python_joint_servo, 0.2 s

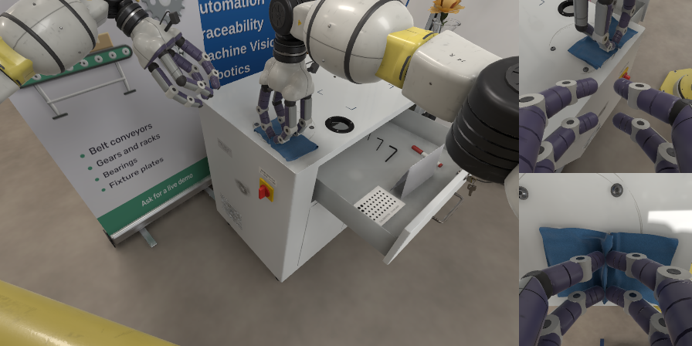R joints 98 -14 -97 37 -78 89 -4, 831 152 880, 1 2 -100, -57 -82 -2, 0, tips 29 -12 235, 29 13 235, -29 11 234, -29 -14 234. L joints 81 49 -64 68 -61 90 -158, 828 399 981, 1 -70 -71, -100 -1 0, 22, tips 30 24 234, 29 -24 235, -29 -24 235, -29 24 235. Torso joints 531. Camera 149 23 1398, 67 20 -71, 29 -96 0
right.servo_j([1.702, -0.243, -1.692, 0.654, -1.370, 1.554, -0.078])
right.gripper.move(0.000)
right.move_thumb(0.029, -0.012, 0.235)
right.move_index(0.029, 0.013, 0.235)
right.move_middle(-0.029, 0.011, 0.234)
right.move_ring(-0.029, -0.014, 0.234)
left.servo_j([1.411, 0.863, -1.117, 1.183, -1.056, 1.569, -2.766])
left.gripper.move(0.022)
left.move_thumb(0.030, 0.024, 0.234)
left.move_index(0.029, -0.024, 0.235)
left.move_middle(-0.029, -0.024, 0.235)
left.move_ring(-0.029, 0.024, 0.235)
torso.move(0.531)

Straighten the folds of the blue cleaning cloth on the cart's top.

right.servo_j([1.702, -0.242, -1.692, 0.654, -1.370, 1.554, -0.077])
right.gripper.move(0.039)
right.move_thumb(0.029, -0.034, 0.234)
right.move_index(0.029, 0.038, 0.234)
right.move_middle(-0.029, 0.038, 0.234)
right.move_ring(-0.029, -0.038, 0.234)
left.move_index(0.029, -0.024, 0.234)
